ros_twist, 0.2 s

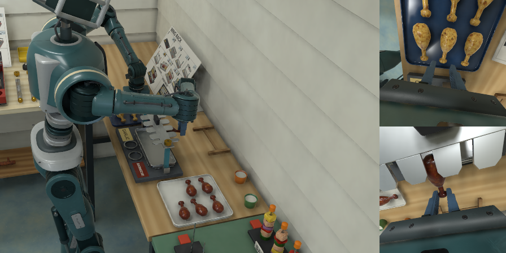R 463 -22 110, -1 0 -100, 1 100 0, 20. L 339 234 61, 1 5 -100, 100 -9 0, 34. Base. Camera -150 -1492 1209, 33 76 -56, 93 -34 9

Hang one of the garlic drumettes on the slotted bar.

right_twist: {linear: {x: -0.078, y: 0.002, z: 0.055}, angular: {x: 0.00, y: 0.00, z: 0.00}}
right_gripper: {position: 0.017}
left_twist: {linear: {x: 0.000, y: 0.003, z: -0.077}, angular: {x: 0.00, y: 0.00, z: 0.00}}
left_gripper: {position: 0.034}
cmd_vel: {linear: {x: 0.000, y: 0.000}, angular: {z: 0.00}}
